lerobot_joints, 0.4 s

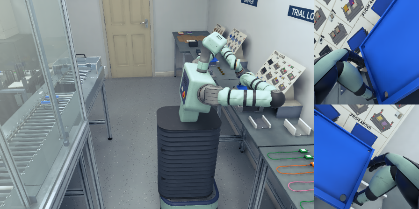R joints 95 47 -71 130 91 -107 148, 428 -11 135, 0 24 -97, 100 -8 -2, 70, tips 13 -2 104, 18 81 105, 3 81 105. L joints 105 79 -87 141 94 -102 123, 429 208 142, 0 15 -99, -100 -8 -2, 64, tips 3 -3 104, 13 -81 105, 3 -79 105. Torso joints 209. Base. Camera -249 -1423 877, 1 88 -47, 100 -3 -3
{"right_j1.pos": 95.4, "right_j2.pos": 46.9, "right_j3.pos": -71.2, "right_j4.pos": 130.0, "right_j5.pos": 90.7, "right_j6.pos": -107.4, "right_j7.pos": 147.7, "right_grip.pos": 87, "right_thumb_x.pos": 12.8, "right_thumb_y.pos": -1.9, "right_thumb_z.pos": 104.2, "right_index_x.pos": 18.1, "right_index_y.pos": 80.6, "right_index_z.pos": 105.3, "right_middle_x.pos": 3.1, "right_middle_y.pos": 80.9, "right_middle_z.pos": 105.4, "left_j1.pos": 105.2, "left_j2.pos": 78.7, "left_j3.pos": -86.6, "left_j4.pos": 141.1, "left_j5.pos": 93.6, "left_j6.pos": -101.7, "left_j7.pos": 122.5, "left_grip.pos": 80, "left_thumb_x.pos": 3.5, "left_thumb_y.pos": -3.2, "left_thumb_z.pos": 104.1, "left_index_x.pos": 13.0, "left_index_y.pos": -80.9, "left_index_z.pos": 104.9, "left_middle_x.pos": 3.1, "left_middle_y.pos": -78.9, "left_middle_z.pos": 105.2, "t1.pos": 209.3, "forward.pos": 0.0, "left.pos": 0.0, "turn_left.pos": 0.0}

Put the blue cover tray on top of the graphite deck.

{"right_j1.pos": 100.4, "right_j2.pos": 33.0, "right_j3.pos": -74.3, "right_j4.pos": 120.5, "right_j5.pos": 91.1, "right_j6.pos": -109.9, "right_j7.pos": 154.1, "right_grip.pos": 86, "right_thumb_x.pos": 28.0, "right_thumb_y.pos": -0.7, "right_thumb_z.pos": 104.4, "right_index_x.pos": 22.2, "right_index_y.pos": 81.2, "right_index_z.pos": 105.3, "right_middle_x.pos": 3.2, "right_middle_y.pos": 81.1, "right_middle_z.pos": 105.4, "left_j1.pos": 98.8, "left_j2.pos": 93.2, "left_j3.pos": -84.7, "left_j4.pos": 143.4, "left_j5.pos": 87.1, "left_j6.pos": -91.9, "left_j7.pos": 107.6, "left_grip.pos": 81, "left_thumb_x.pos": 12.2, "left_thumb_y.pos": -0.6, "left_thumb_z.pos": 105.1, "left_index_x.pos": 18.0, "left_index_y.pos": -79.0, "left_index_z.pos": 105.9, "left_middle_x.pos": 3.2, "left_middle_y.pos": -79.9, "left_middle_z.pos": 105.2, "t1.pos": 208.9, "forward.pos": 0.0, "left.pos": -0.1, "turn_left.pos": 0.0}
